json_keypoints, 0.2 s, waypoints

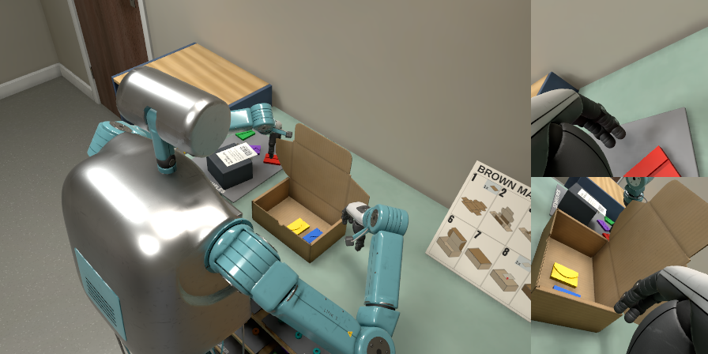R 445 -202 143, 7 12 -99, 50 86 14, 70, tips 15 5 124, 21 89 126, 4 89 125. L 615 268 62, 0 0 -100, -83 -55 0, 63, tips 15 -8 124, 21 -85 125, 4 -85 125. Base. Camera -326 -693 1146, 51 54 -67, 73 -69 0
{"right": {"points": [436.6, -216.2, 262.1, 423.3, -240.7, 137.1, 467.7, -163.9, 149.4], "thumb": [15.2, 4.6, 124.2], "index": [21.5, 89.5, 125.8], "middle": [3.8, 89.1, 125.4]}, "left": {"points": [615.3, 268.3, 182.3, 580.5, 245.4, 62.4, 649.5, 291.0, 62.2], "thumb": [15.2, -7.6, 124.3], "index": [20.9, -85.1, 125.4], "middle": [4.0, -85.4, 125.1]}, "base": [0.0, 0.0, 0.000]}

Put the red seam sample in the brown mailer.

{"right": {"points": [437.0, -216.8, 262.3, 423.5, -241.6, 137.4, 467.3, -164.5, 149.4], "thumb": [15.3, 4.5, 124.2], "index": [21.5, 89.7, 125.8], "middle": [3.7, 89.2, 125.5]}, "left": {"points": [614.3, 269.1, 138.3, 586.0, 250.3, 18.2, 643.2, 288.2, 18.4], "thumb": [15.2, -14.1, 124.3], "index": [20.9, -77.2, 125.4], "middle": [4.0, -77.4, 125.2]}, "base": [0.2, 0.1, 0.000]}
